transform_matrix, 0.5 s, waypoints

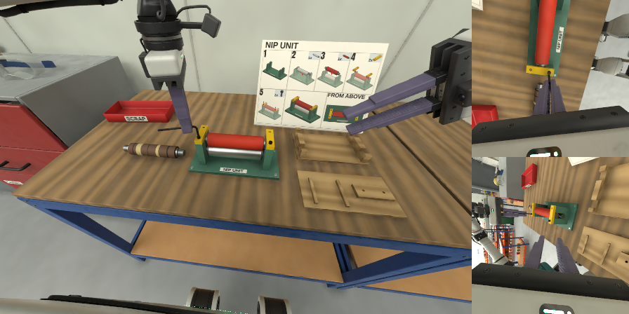R 440 -197 203, 0 82 -57, 0 -57 -82, 30. L 464 161 148, 0 0 -100, -96 -27 0, 4. Base. Head 6 46. Camera 150 8 376, 69 7 -72, 10 -100 0
right matrix: 1.000 -0.004 0.002 0.440 -0.004 -0.567 0.824 -0.197 -0.003 -0.824 -0.567 0.203; gripper: 0.030
left matrix: 0.271 -0.963 0.004 0.464 -0.963 -0.271 -0.002 0.161 0.003 -0.003 -1.000 0.148; gripper: 0.004
base: 0.000 0.000 0.000
head: 0.098 0.798

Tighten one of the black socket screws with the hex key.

right matrix: 1.000 -0.008 -0.001 0.441 -0.003 -0.567 0.824 -0.197 -0.007 -0.824 -0.567 0.203
left matrix: -0.113 -0.994 -0.001 0.473 -0.994 0.113 0.005 0.161 -0.005 0.002 -1.000 0.146; gripper: 0.000
